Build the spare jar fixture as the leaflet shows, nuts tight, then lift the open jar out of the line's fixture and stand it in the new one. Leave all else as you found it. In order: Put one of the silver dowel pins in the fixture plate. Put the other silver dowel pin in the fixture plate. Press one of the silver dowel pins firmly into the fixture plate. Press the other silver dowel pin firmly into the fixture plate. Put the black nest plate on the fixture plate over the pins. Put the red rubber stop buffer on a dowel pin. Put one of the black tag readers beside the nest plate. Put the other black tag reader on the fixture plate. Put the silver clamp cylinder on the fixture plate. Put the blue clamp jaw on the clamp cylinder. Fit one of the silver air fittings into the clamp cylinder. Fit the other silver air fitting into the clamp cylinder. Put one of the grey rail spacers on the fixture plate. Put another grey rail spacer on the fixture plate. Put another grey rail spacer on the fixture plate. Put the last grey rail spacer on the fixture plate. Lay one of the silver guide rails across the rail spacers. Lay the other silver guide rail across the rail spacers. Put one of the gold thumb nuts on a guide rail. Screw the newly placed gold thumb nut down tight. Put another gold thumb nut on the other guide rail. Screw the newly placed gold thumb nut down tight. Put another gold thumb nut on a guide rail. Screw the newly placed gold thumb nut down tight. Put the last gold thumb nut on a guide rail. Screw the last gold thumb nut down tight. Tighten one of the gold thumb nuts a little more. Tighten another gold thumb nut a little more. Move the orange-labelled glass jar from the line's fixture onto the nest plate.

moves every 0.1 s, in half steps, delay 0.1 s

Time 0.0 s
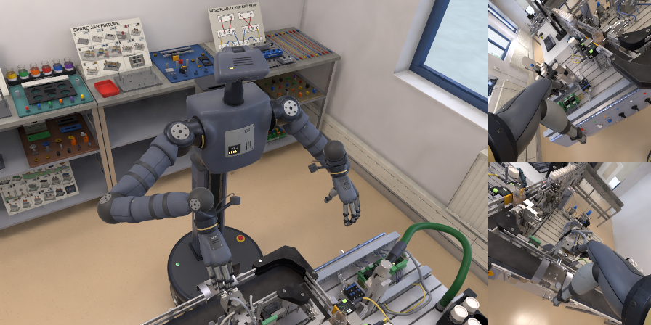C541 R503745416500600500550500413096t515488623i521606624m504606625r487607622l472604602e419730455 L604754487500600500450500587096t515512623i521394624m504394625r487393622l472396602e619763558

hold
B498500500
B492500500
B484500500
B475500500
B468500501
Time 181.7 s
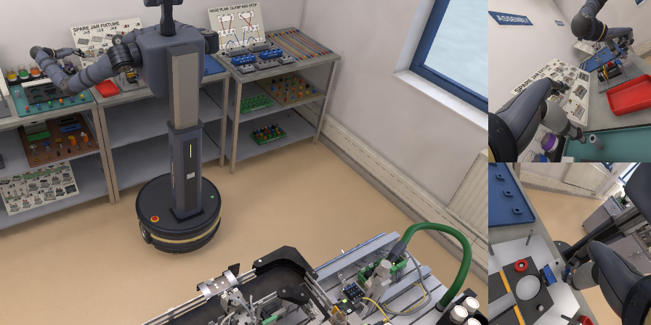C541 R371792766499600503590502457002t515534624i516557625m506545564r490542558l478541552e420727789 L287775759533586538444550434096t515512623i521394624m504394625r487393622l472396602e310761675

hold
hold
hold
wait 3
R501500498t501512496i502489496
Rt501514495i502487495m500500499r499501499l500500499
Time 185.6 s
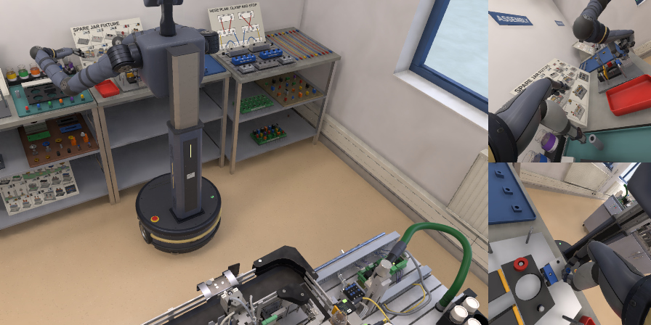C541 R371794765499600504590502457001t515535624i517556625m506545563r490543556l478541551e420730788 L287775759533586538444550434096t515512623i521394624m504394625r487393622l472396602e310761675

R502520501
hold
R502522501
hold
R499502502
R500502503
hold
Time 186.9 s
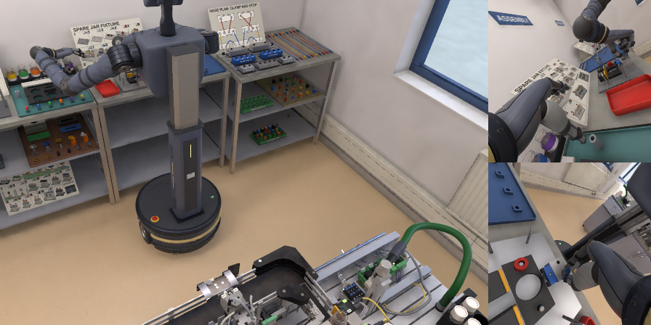C541 R371794765499600503590502457001t515535624i517555625m506545563r490543556l478541551e421730788 L287775760533586538444550434096t515512623i521394624m504394625r487393622l472396602e310761675

Rt501506498i501494498
Rt500499500i500501500
Rt500498500i501502500
Rt500497500i500503500
Rt500496500i500504500
Rt500495500i498508500m500498503r500498503l500499501
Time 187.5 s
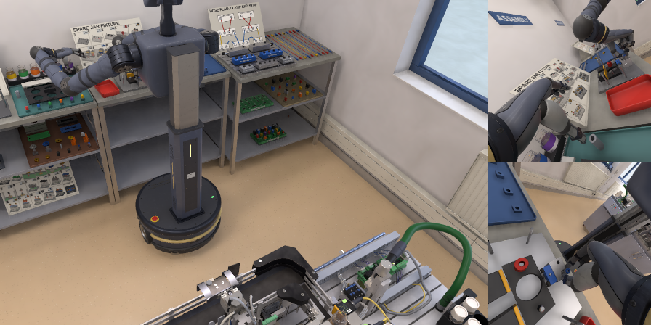C541 R371794766499600503590502457006t515531624i517559625m506545563r490543556l478541551e421730789 L287775760533586538444550434096t515512623i521394624m504394625r487393622l472396602e310761675

Rt500497500m500499504r500499503l501498506
Rm500499508r500498506l500499504
Rr500499503l501499503
Rm500500503r500500502l500500502
Rm500500502r500500502
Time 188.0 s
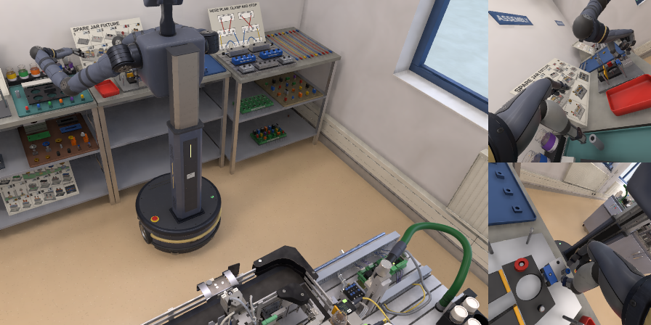C541 R371794766499600503590502457012t515527624i515566625m506543571r490541562l478540556e421730789 L287775760533586538444550434096t515512623i521394624m504394625r487393622l472396602e310761675

Rm500500502
Rr500500502l501500502
Rm500500502r500500502
R500498500m500500502r500500502
R501484498l500500501
R503466500r500499501
R506446505m500501501r500499501
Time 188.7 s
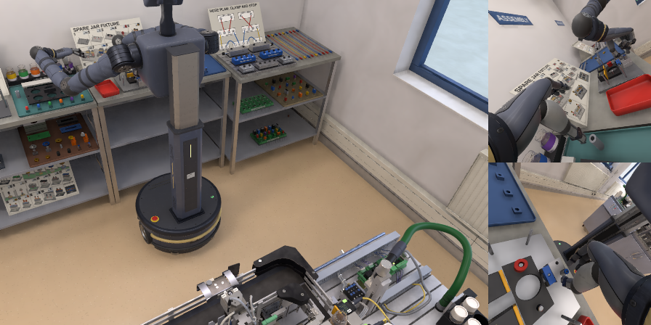C541 R371790766499600504590502457012t515527624i515566625m506543574r490541565l479539559e421728789 L287775760533586538444550434096t515512623i521394624m504394625r487393622l472396602e310761675

R512434510e512454517
R529448518e523442526
R546470529e536440532
R560486541498500499500e551442536 Le500496500
R568494547497500500500
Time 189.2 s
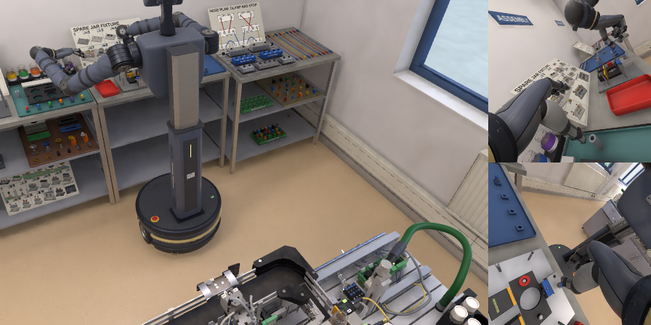C541 R381778772499600504591502458012t515527624i515566625m506544574r490540566l479539559e430713797 L287775760533586538444550434096t515512623i521394624m504394625r487393622l472396602e310760675

R570500546e565478534
R569502548498500499500e563466527
R569502548497500497500
R570500546
R574500549
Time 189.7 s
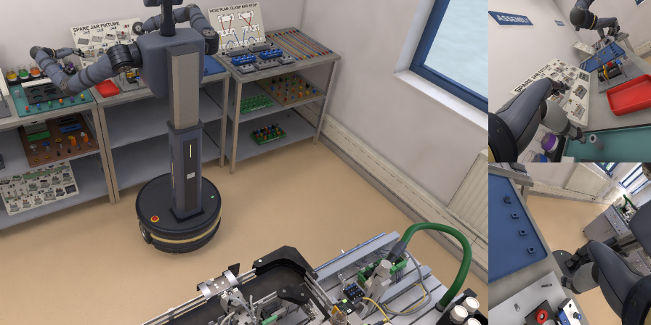C541 R400779785499600501591501458012t515527624i515566625m506544574r490540566l479539559e449707805 L287775759533586538444550434096t515512623i521394624m504394625r487393622l472396602e310761675

R573498553498500499500e571486517
R571502552
R571506549
R570510546
R572510548
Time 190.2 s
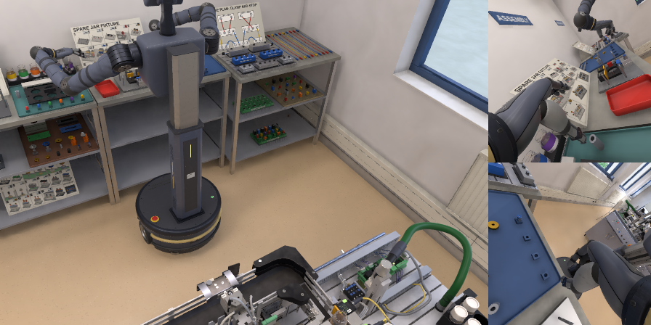C541 R420780799500600500591501458012t515527624i515566625m506544574r490540566l479539559e469706808 L287775760533586538444550434096t515512623i521394624m504394625r487393622l472396602e310760675

R574508549
R574506549
R571506549
R568506550
R571506549e554498490
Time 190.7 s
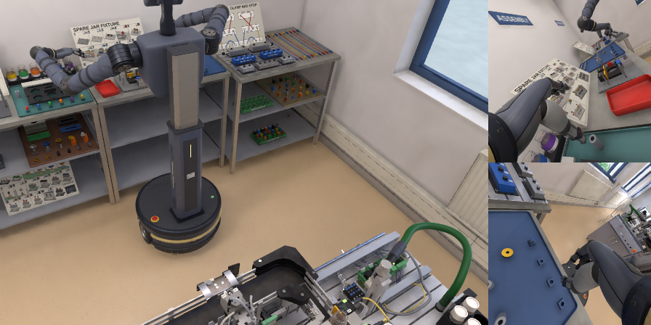C541 R440782813500600500591500458012t515527624i515566625m506544574r490540566l479539559e487707807 L287775760533586538444550434096t515512623i521394624m504394625r487393622l472396602e310760675

R572506548
R572506551
R571510552
R562522545
R548534533
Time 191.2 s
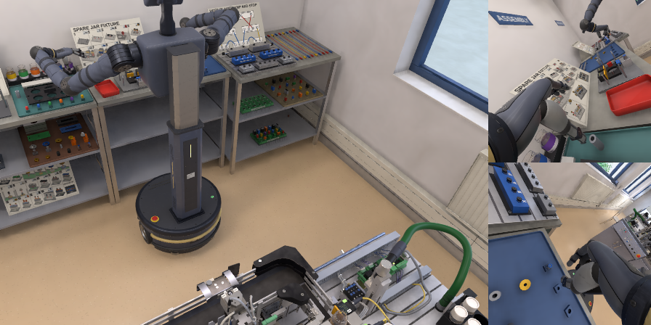C541 R460785826500600500591500458012t515527624i515566625m506544574r490540566l479539559e500708804 L287775760533586538444550434096t515512623i521394624m504394625r487393622l472396602e310760675

R527546517
R509552505
R501544498
R500528497
R501512498
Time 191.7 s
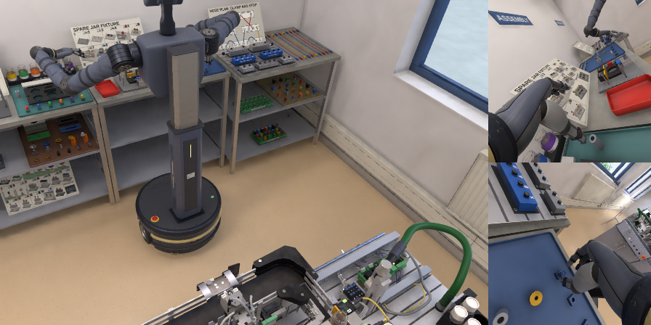C541 R464797828500600500591500458012t515527624i515566625m506544574r490540566l479539559e500713804 L287775760533586538444550434096t515512623i521394624m504394625r487393622l472396602e310760675

R500504500
hold
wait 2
R500502497
R497504495
R497508495
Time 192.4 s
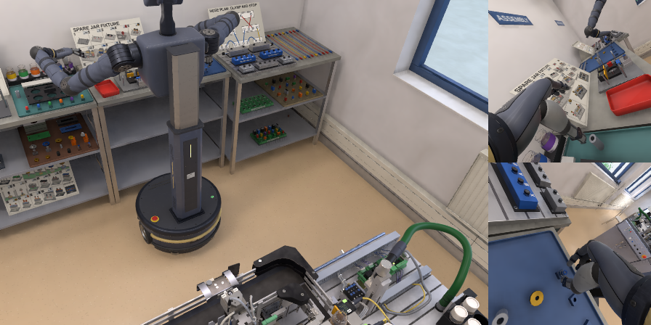C541 R463798828500600501591500458012t515527624i515566625m506544574r490540566l479539559e499713804 L287775760533586538444550434096t515512623i521394624m504394625r487393622l472396602e310760675

R497510495
R497510497
R498510499
R500510500
R500510500
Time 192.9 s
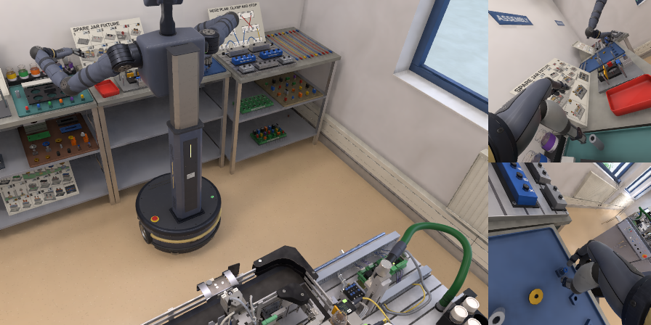C541 R463800827500600501591500458012t515527624i515566625m506544574r490540566l479539559e498714805 L287775760533586538444550434096t515512623i521394624m504394625r487393622l472396602e310760675

R500508500
R500506500
hold
hold
hold
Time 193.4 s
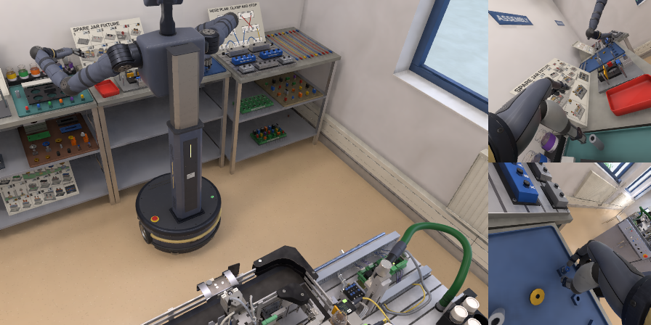C541 R463802827500600501591500458012t515528624i515566625m506544574r490540566l479539559e498715805 L287775760533586538444550434096t515512623i521394624m504394625r487393622l472396602e310760675

Rt500504500i500496500
hold
Ri500496500
Rt500503500i500496500
Rt500503500i500496500
Ri500496500
Rt500503500i500499500
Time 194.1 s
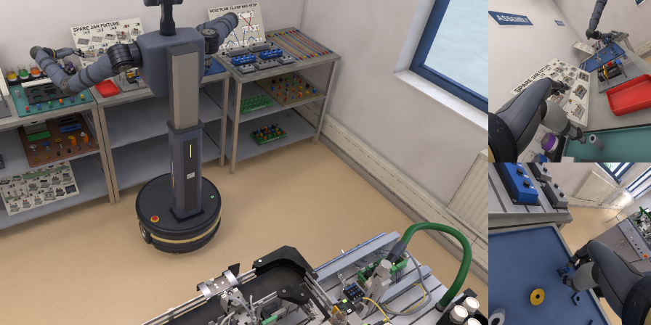C541 R463802827500600501591500458004t515533624i515560625m506544575r490540566l479539559e498715805 L287775760533586538444550434096t515512623i521394624m504394625r487393622l472396602e310760675

Rt500503500i500501500
hold
Rt501500500i500497499
Rt500503499i501493498m500500498r500500498l500500499
Rt500502499m500500497r500500497l500500498
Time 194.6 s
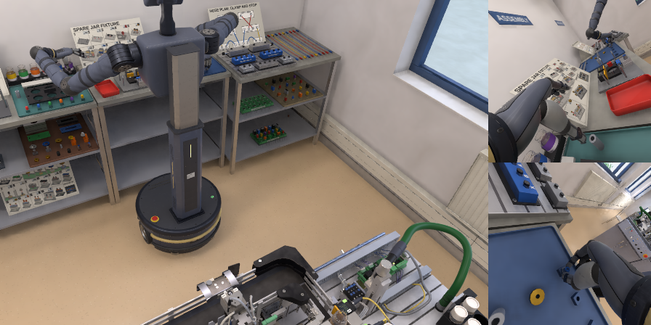C541 R463802827500600501591500458002t515535624i515560625m506544575r490540566l479539559e498715805 L287775760533586538444550434096t515512623i521394624m504394625r487393622l472396602e310760675

Ri501495499m500500497
Rt500503499m500500497r500500497l501500498
Ri500497499m500500497r500501498l501501498
Rm500500497r500501498
Rl500500498
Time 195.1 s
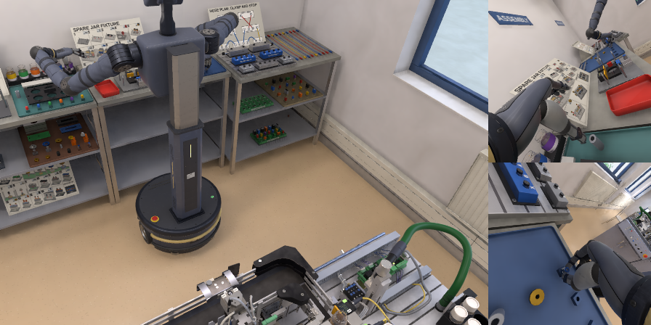C541 R463802827500600501591500458002t515535624i516559625m507544570r490541562l479540556e498715805 L287775760533586538444550434096t515512623i521394624m504394625r487393622l472396602e310760675

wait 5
Rm500500499r500500499
Rt500504499i500496499
Ri501496499
R500494500r500501499l500501500
R500486500i501495499m500500499
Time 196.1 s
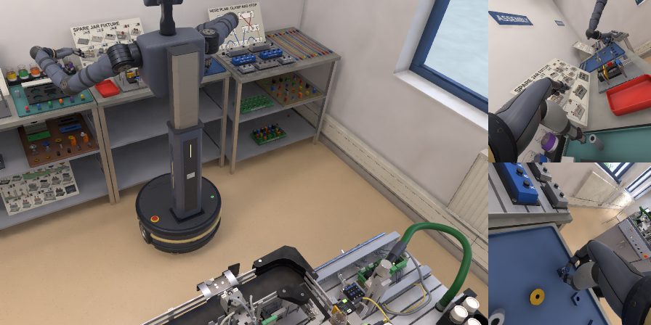C541 R463802827500600501591500458002t515535624i516559625m507544568r490541560l479540555e498715805 L287775760533586538444550434096t515512623i521394624m504394625r487393622l472396602e310760675

R500484500
R498484499t501504499l500500499
R500484500t501505499m500500499
R500484500
hold
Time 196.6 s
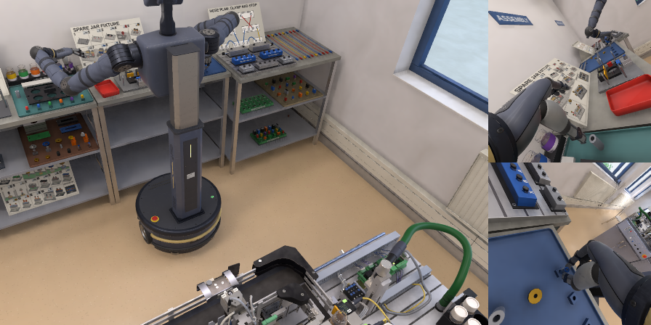C541 R463798827500600501591500458002t515535624i516559625m507544567r490542560l478540554e499713804 L287775760533586538444550434096t515512623i521394624m504394625r487393622l472396602e310760675

hold
R502500501
hold
R500498500
R500484500
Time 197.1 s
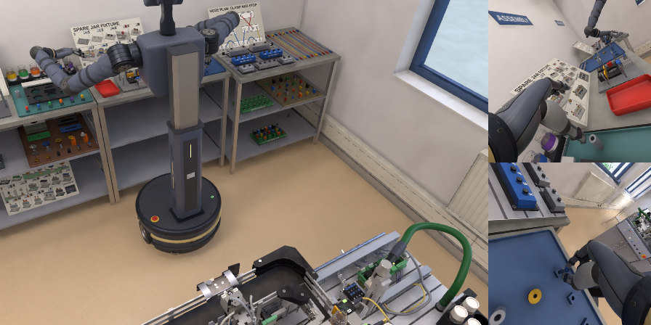C541 R463797827500600501591500458001t515535624i516559625m507544567r490542560l478540554e500713804 L287775760533586538444550434096t515512623i521394624m504394625r487393622l472396602e310760675

R501466498
R498448496
R493438492
R481444485
R465460477t501506498i500494498r500500499
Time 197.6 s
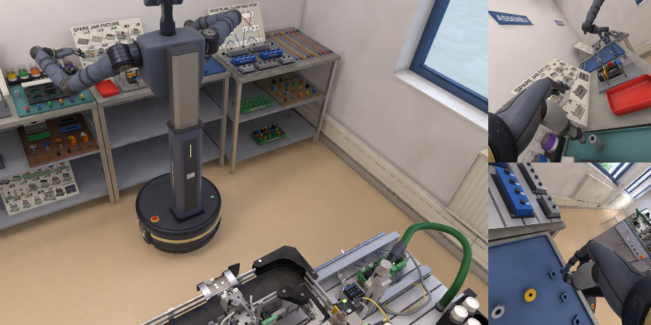C541 R461785826500600501591501458001t515535624i516559626m507544567r490542560l478540554e502708803 L287775760533586538444550434096t515512623i521394624m504394625r487393622l472396602e310760675

R448476466m500500499
R436488459i501494498e456490513
R434494457t501504499i501495499
R434494457t501503499i501496499m500500501
R434494454r500500501l501500501
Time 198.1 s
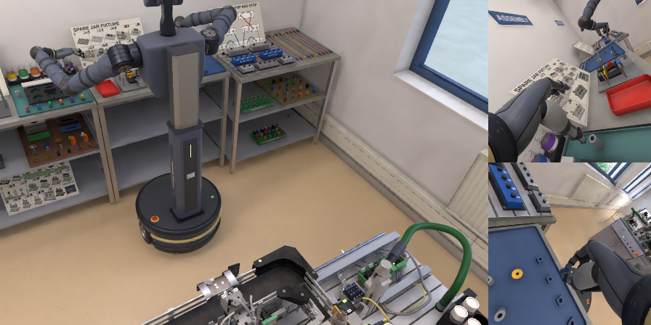C541 R446780816500600501591500458001t515535624i516559626m507544566r490542559l478540553e491706806 L287775760533586538444550434096t515512623i521394624m504394625r487393622l472396602e310761675

R434494452499500502500
R435496450i500496499m500499501
R436496449e439492505
R433496449e432478502
R431494452e427478498
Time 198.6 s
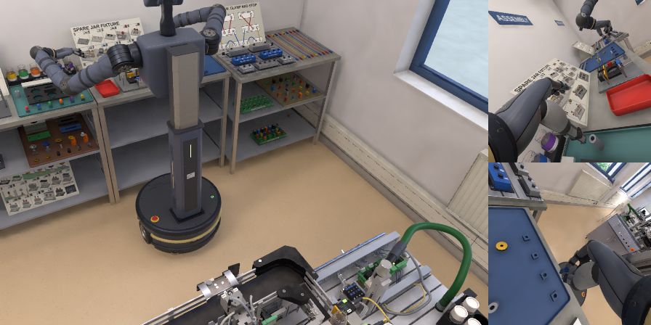C541 R427778802500600501591500458001t516535624i516559626m507544567r490542560l479540554e474704808 L287775760533586538444550434096t515512623i521394624m504394625r487393622l472396602e310761675

R431496455
R431496458
R433496456
R434496457
R437498457
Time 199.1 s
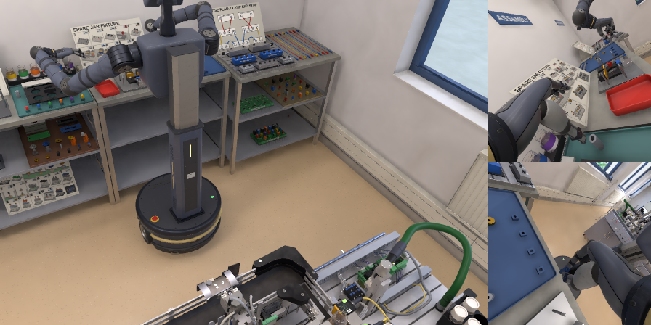C541 R408777790500600500591500458001t516535624i516559626m507543567r490542560l479540554e454704806 L287775760533586538444550434096t515512623i521394624m504394625r487393622l472396602e310761675

R438502455e437502483
R436504456
R434504457
R434506457
R436508459
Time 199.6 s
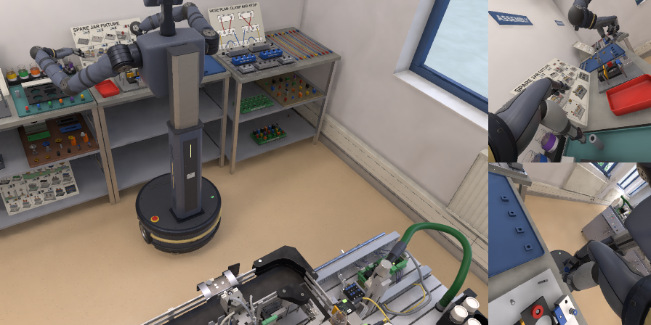C541 R390778778500600500591500458001t516535624i516558626m507543567r490542560l479540554e435707800 L287775760533586538444550434096t515512623i521394624m504394625r487393622l472396602e310761675

R440514462
R450520467
R468532479
R488540490
R500536497
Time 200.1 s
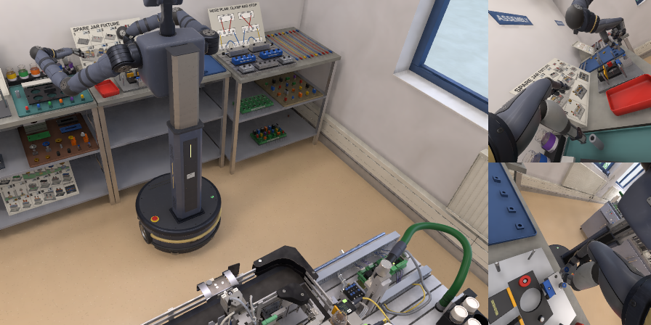C541 R377784770500600500590500457001t516535624i516558626m507543567r490542560l479540554e424713793 L287775759533586538444550434096t515512623i521394624m504394625r487393622l472396602e310761675

R501526498
R500514500
hold
hold
Rt499504500r500500501
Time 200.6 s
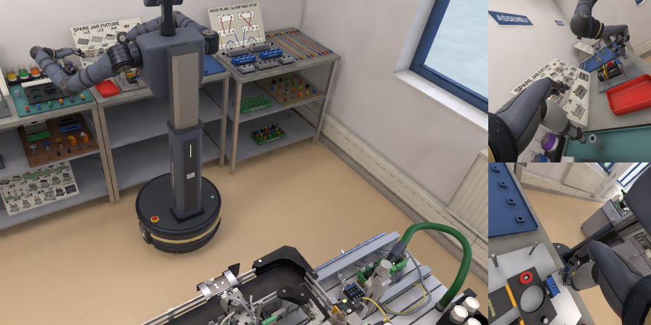C541 R377789769500600500591500458001t516535624i516558626m507543567r490542560l479540554e423715793 L287775760533586538444550434096t515512623i521394624m504394625r487393622l472396602e310761675

hold
R498502499501500498500
R497504497503500497500
R497504495502500494500e491520492
R497504495502500494500
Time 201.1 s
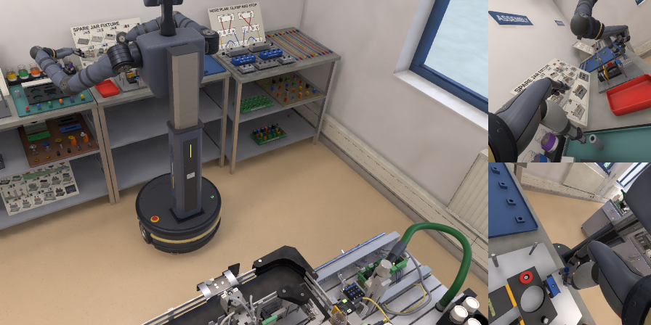C541 R376790769501600502591499458001t515535625i516559626m507543567r490542561l479540554e422717792 L287775760533586538444550434096t515512623i521394624m504394625r487393622l472396602e310761675

R498504496503500497500e494518495
hold
R500500500501500498500
R500500500
hold
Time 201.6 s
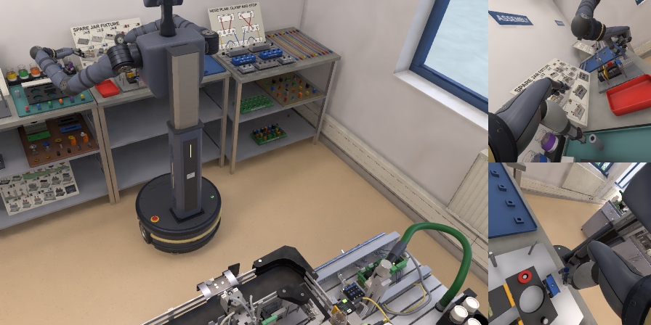C541 R376790768504600503591497458001t515535625i516559626m507543567r490542561l479540554e421719791 L287775760533586538444550434096t515512623i521394624m504394625r487393622l472396602e310761675

R500500500
hold
R500500500t501504499e504512501
R500502500
R500504500e503518500
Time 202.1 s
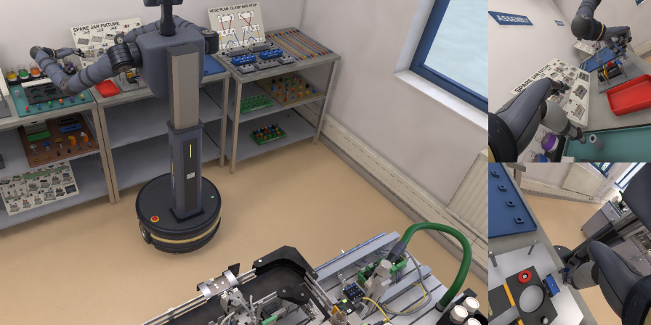C541 R376790768504600503590497457001t515535625i516559626m507543567r490542561l479540554e421721791 L287775760533586538444550434096t515512623i521394624m504394625r487393622l472396602e310760675

R498506499
Re503518500
R500504500
R502506501e504516501
R500506500
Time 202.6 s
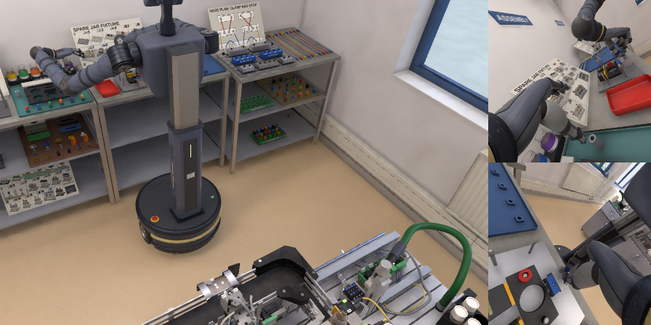C541 R376792768504600503591497458001t515535625i516558626m507543567r490542561l479540554e422725791 L287775760533586538444550434096t515512623i521394624m504394625r487393622l472396602e310761675

R500508500
R500508500
Rt501505498i501495498r500500499
R500506500t501506498i501494498
Rt501507498i501493498m500501499r500500498l500500499
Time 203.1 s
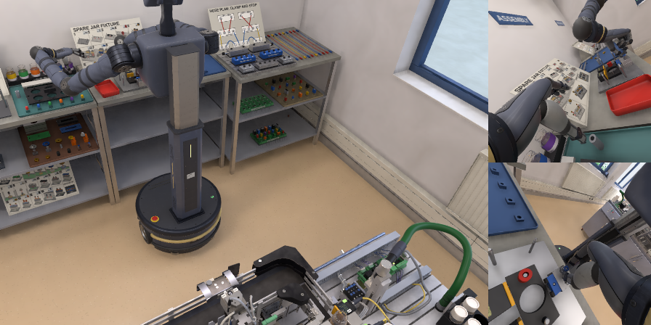C541 R376793768504600503590497458000t515536624i516557625m507543567r490542560l479540554e422726790 L287775760533586538444550434096t515512623i521394624m504394625r487393622l472396602e310761675

R500500500m500501498
Rr500501498l500501498
Rm500500498
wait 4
Rt500503499i500497499
Rt500499500i500501500
Rt500498500i500502500
Rt500497500i500503500
R502500501t500496500i499504500
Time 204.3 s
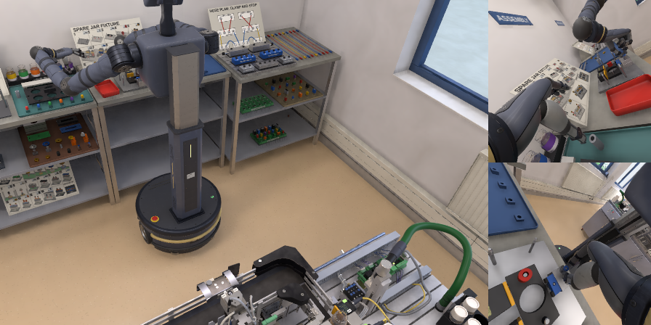C541 R375793768504600503591497458001t515535624i516559625m507544565r490543558l479541552e422726790 L287775760533586538444550434096t515512623i521394624m504394625r487393622l472396602e310761675

Rt500496500i499505500m500500502r500500502l500499502
Rm500498504r500498503l500498503
Rt500498500i500502500m499499507r500499503
Rl501498503
Rt500499500m500501504r500500502l501499503
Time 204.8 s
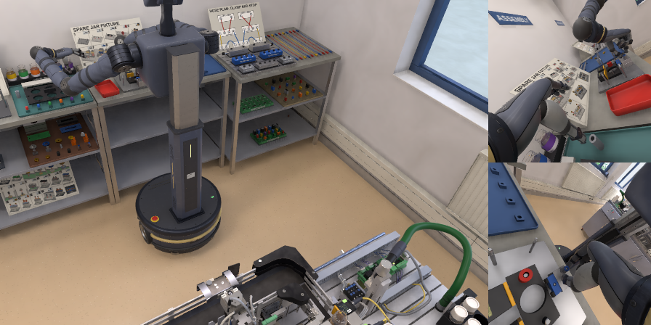C541 R376793768504600503590497458007t515531624i515564625m506543570r490541561l479539555e422726791 L287775760533586538444550434096t515512623i521394624m504394625r487393622l472396602e310761675

R500500500m500500502
Rm500500502r500500502l500500502
Rm500500502r500500502
Rl500500501
Rr500500502l500500501
hold
R502500501499500502500r500499501
R503498503497502503500r500499501
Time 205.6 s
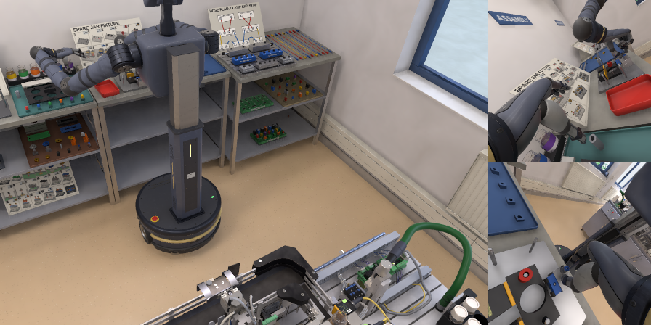C541 R376793768504600503591498458008t515530624i515564625m507543574r490541565l479538559e422726791 L287775760533586538444550434096t515512623i521394624m504394625r487393622l472396602e310761675

R505496504497502503500
R503496505499500504500
R503498505499500504500
R503498503497500503500
R503498503
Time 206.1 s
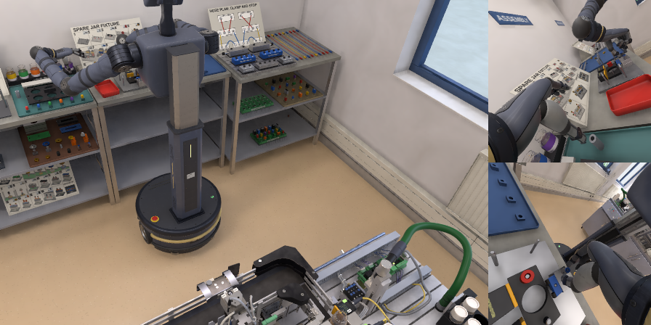C541 R376792769500600501590500457008t515530624i515564625m507543574r490540566l479538559e425726793 L287775760533586538444550434096t515512623i521394624m504394625r487393622l472396602e310761675

R503500503499500502500
R502500501
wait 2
Rt500504500i500495500
hold
Ri500495500
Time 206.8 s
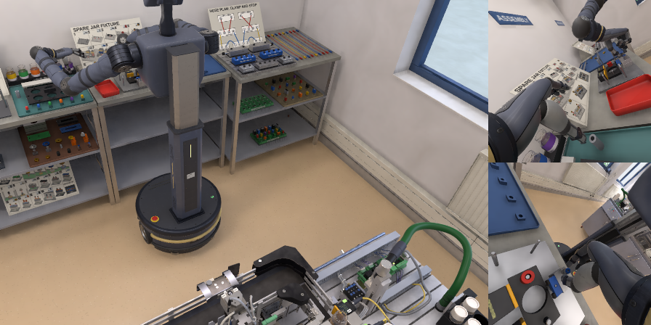C541 R377792770500600500590500457006t515532624i515562626m507543574r490540566l479538559e426726793 L287775760533586538444550434096t515512623i521394624m504394625r487393622l472396602e310761675

Ri501495500
Rt500502499i500497499
Rt501507498i501493497m500500498r500500498l500501499
Rt501511497i502489496m500500497r500500497l501500497
Rt501511497
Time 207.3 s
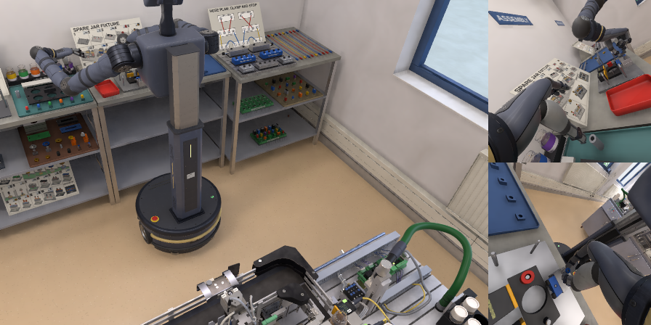C541 R377792770500600500590500457002t515534624i516558625m507543573r490540564l479539558e426726793 L287775760533586538444550434096t515512623i521394624m504394625r487393622l472396602e310761675

Rm500500497r500500497l501500497
Rm500500497r500500497l500500497
Rm500500497
Rm500500497r500500497l500500498
hold
Rm500500497r499501497l500501498
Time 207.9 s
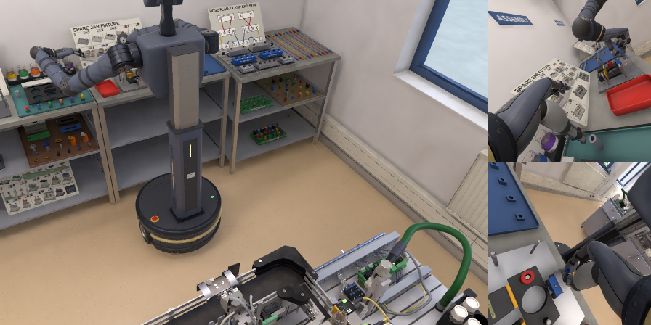C541 R377792770500600500590500457001t515535624i516558625m507544567r491540559l479539553e426726793 L287775760533586538444550434096t515512623i521394624m504394625r487393622l472396602e310761675

hold
Rt501511497i501488496m500500497
R498500499t502512496i502487495m500500497r500501498l500501499
Rt501513496i502486495m500501498
R498502499r500501499l500501499
R499504502m500501499r500502499l500501500
